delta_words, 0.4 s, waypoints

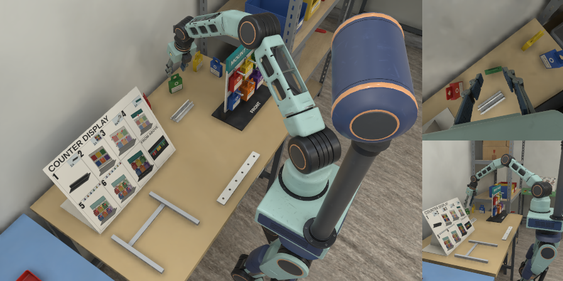R -139 1064 1209, -21 93 30, 83 0 56, 56. Base. Camera 2018, 0 79 62, 100 0 0

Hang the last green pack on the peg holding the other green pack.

R left 6 down 43 away 8 tipaway 1 B500500500
